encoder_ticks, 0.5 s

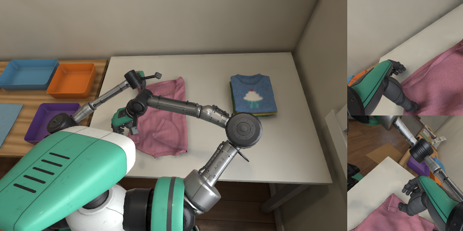R joints -38 136 76 121 125 -51 -21, 420 10 873, 0 0 -100, 1 100 0, 30, tips 15 25 125, 21 69 125, 4 69 125, -12 69 122, -28 71 109. L joints 102 10 -73 70 37 -86 69, 721 -1 796, 7 2 -100, -97 -24 -7, 95, tips 16 14 121, 21 -97 126, 4 -97 126, -13 -97 121, -28 -98 106. Torso joints 82. Base. Camera 8 -277 1642, 54 11 -84, 7 -99 -9
1610,3599,2917,3423,3467,1472,1815,30,15,25,125,21,69,125,4,69,125,-12,69,122,-28,71,109,3203,2157,1218,2841,2465,1068,2828,95,16,14,121,21,-97,126,4,-97,126,-13,-97,121,-28,-98,106,82,0,0,2048

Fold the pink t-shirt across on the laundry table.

1609,3599,2917,3423,3467,1472,1814,30,15,24,125,21,70,126,4,69,125,-13,69,122,-28,71,110,3208,2142,1223,2799,2473,1080,2805,88,14,6,123,21,-96,125,4,-97,125,-13,-97,122,-28,-98,106,81,0,0,2048
